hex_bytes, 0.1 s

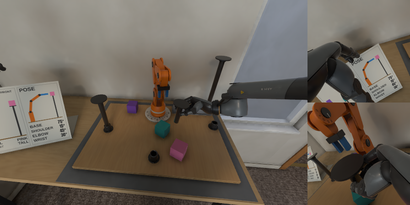R 122 371 441, -89 38 -26, -28 0 96, 17, tips 17 28 123, 25 63 125, 6 62 124, -13 42 57. L -538 165 373, 17 99 4, 25 0 -97, 96, tips 17 13 122, 29 -106 123, 6 -107 125, -13 -40 67. Base. Head 1 36. Camera 529, 0 59 81, 100 0 0

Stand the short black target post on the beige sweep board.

8487758EF8A27E17BAF83800800800800800800800800800800800800800800800800800800000800800800800800800800800800800800800800800800800800
